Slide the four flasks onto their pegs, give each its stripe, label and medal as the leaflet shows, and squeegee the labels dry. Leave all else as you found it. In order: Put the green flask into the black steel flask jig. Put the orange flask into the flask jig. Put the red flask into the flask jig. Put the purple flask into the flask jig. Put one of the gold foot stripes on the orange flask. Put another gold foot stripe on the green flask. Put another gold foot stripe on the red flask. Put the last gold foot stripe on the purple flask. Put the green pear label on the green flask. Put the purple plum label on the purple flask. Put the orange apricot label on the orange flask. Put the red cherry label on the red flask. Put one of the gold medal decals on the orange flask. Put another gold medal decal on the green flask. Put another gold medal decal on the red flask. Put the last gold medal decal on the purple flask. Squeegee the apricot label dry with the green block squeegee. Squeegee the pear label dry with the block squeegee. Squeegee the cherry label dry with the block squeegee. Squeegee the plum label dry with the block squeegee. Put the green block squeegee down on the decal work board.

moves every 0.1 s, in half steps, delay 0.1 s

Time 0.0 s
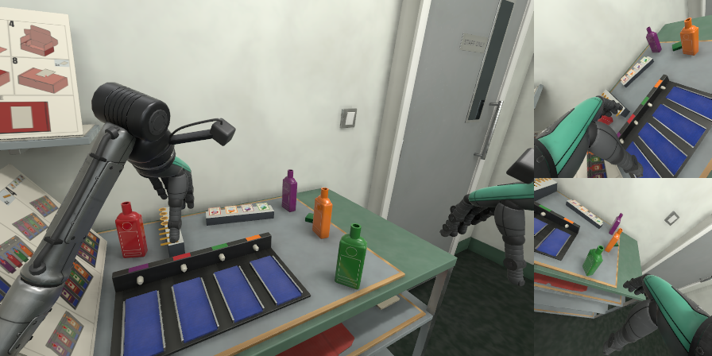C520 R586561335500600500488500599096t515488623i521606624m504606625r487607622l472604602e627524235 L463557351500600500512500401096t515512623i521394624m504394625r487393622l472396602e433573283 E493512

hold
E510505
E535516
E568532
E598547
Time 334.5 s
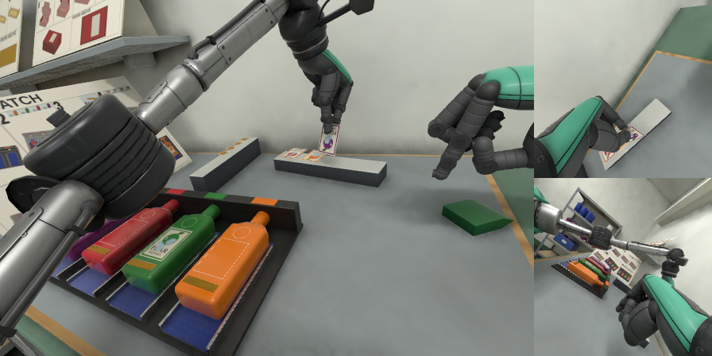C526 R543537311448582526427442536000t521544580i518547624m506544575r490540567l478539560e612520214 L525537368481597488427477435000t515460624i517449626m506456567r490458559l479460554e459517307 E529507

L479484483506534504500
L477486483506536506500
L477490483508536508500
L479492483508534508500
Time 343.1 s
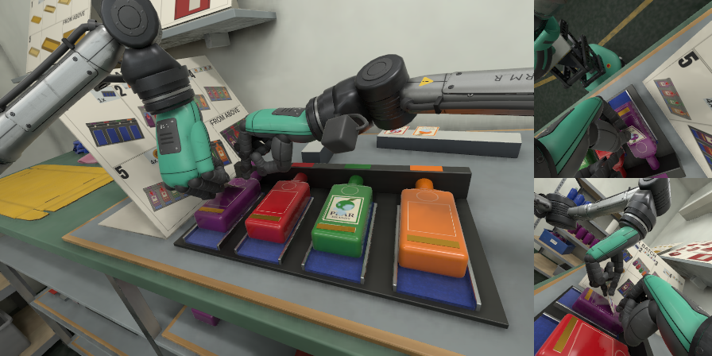C526 R486543341448582525427442536000t521544580i518547624m506544575r490540567l478539560e575518253 L474543337529576559522435573000t515460624i517449626m506456567r490458559l478460553e403527296 E529507

R484508505 L496508496
R482506505 L498506496498502500500
R484504505 L500506496
R486504503 L500504498
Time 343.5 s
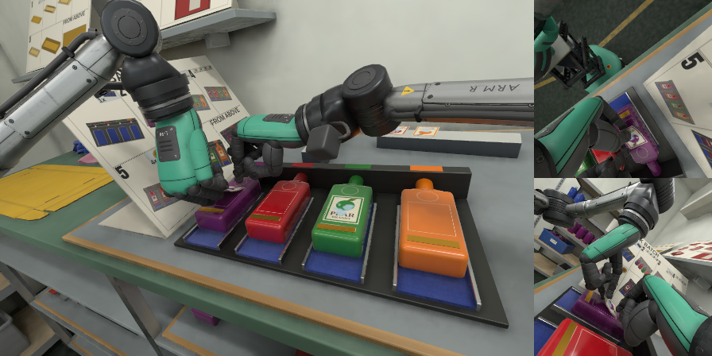C526 R482544343448582525427442536000t521544580i518547624m506544575r490540567l478539560e572519254 L473545336529576558523436573000t515460624i517449626m506456567r490458559l478460553e401528295 E529507

R486504503 L500502500
R488504505
R490504503
R492502502
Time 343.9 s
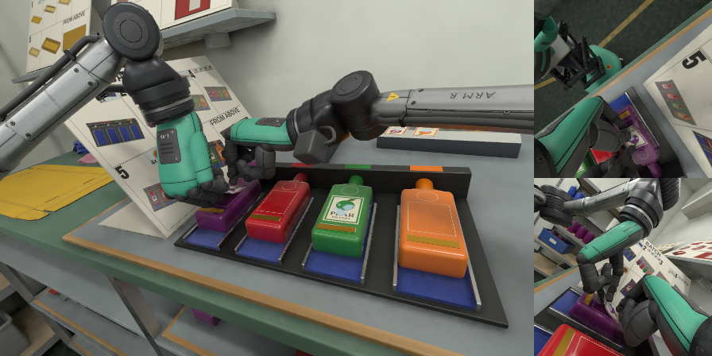C526 R480546344448582525427442536000t521544580i518547624m506544575r490540567l478539560e570520256 L473546336529576558523436573000t515460624i517449626m506456567r490458559l478460553e401528295 E529507

hold
hold
hold
L502500498
hold
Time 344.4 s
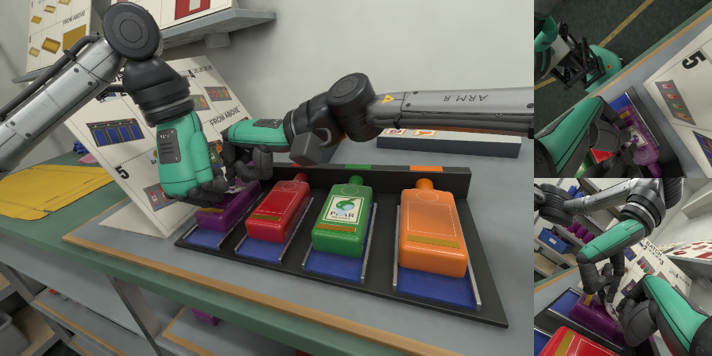C526 R479546344448582525427442536000t521544580i518547624m506544575r490540567l478539560e569521256 L473546336529576558523436573000t515460624i517449626m506456567r490458559l478460553e401528295 E529507

R500504500
R500508500 L500498498
R500508498
R500508498
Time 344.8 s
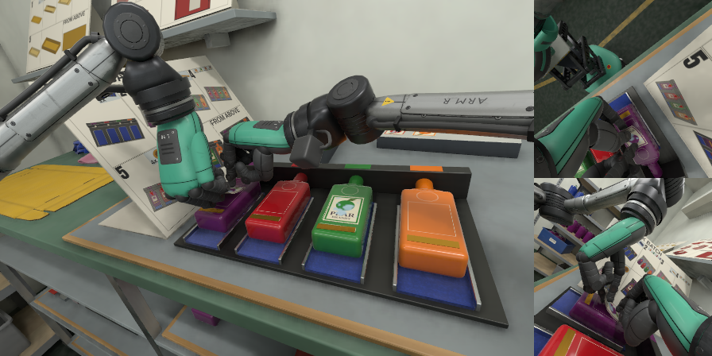C526 R479547344448582525427442536000t521544580i518547624m506544575r490540567l478539560e569521256 L473546336529576558523436573000t515460624i517449626m506456567r490458559l478460553e401528295 E529507

R500508500
R500508500
R500508498i499501500
R500508498
